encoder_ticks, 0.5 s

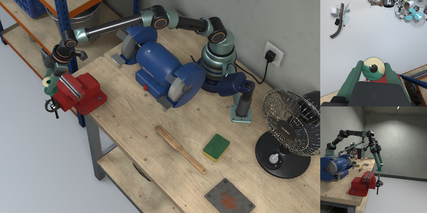R joints -20 55 43 56 0, 628 234 201, 42 15 -90, 35 -94 0, 48. Camera 221 1252 1619, 0 -56 -83, -100 -5 3
1816,2669,2536,2686,2047,48

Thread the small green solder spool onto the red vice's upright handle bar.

1816,2687,2552,2654,2046,44
